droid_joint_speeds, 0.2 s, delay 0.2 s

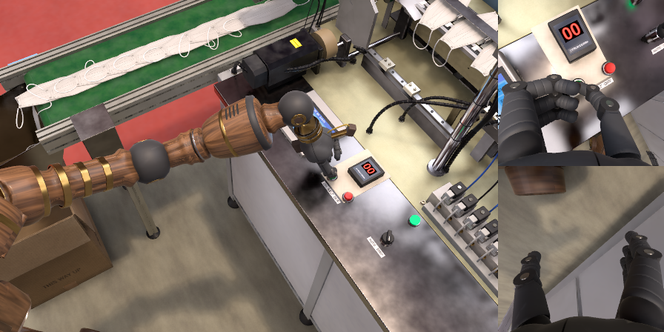R joints -33 6 69 1 -30 1, 96 -306 302, 10 -7 -99, 99 3 10, 126, tips 0 -75 145, 23 74 147, 0 74 147, -23 74 147. L joints 48 45 57 -139 85 -100, 681 642 884, 46 1 -89, 20 -98 9, 0, tips 0 0 145, 23 -11 108, 0 -11 109, -23 -11 108. Torso joints 631. Camera 643 19 1871, -14 50 -85, 97 26 -1

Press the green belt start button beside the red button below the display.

[0.00, 0.00, 0.00, 0.00, 0.00, 0.00, 0.00, 0.000, 0.000, 0.000, 0.000, 0.000, 0.000, 0.000, 0.000, 0.000, 0.000, 0.000, 0.000, -0.17, 0.24, 0.66, 0.28, 0.39, 0.38, 1.00, 0.000, 0.000, 0.000, 0.000, 0.000, 0.000, 0.000, 0.000, 0.000, 0.000, 0.000, 0.000, 0.000]
